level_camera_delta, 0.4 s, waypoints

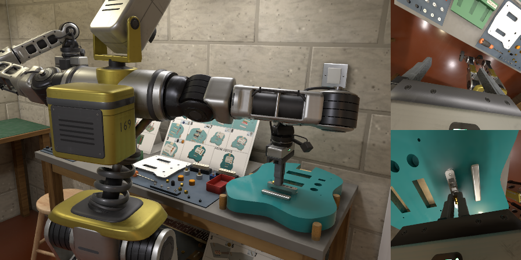R 269 422 976, 0 100 0, -57 0 -82, 10. L -448 181 1233, 0 100 0, 93 0 -36, 110. Base. Camera 503, 0 26 97, 100 -1 0

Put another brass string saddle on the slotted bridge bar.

R499498501500499500515 B500500500
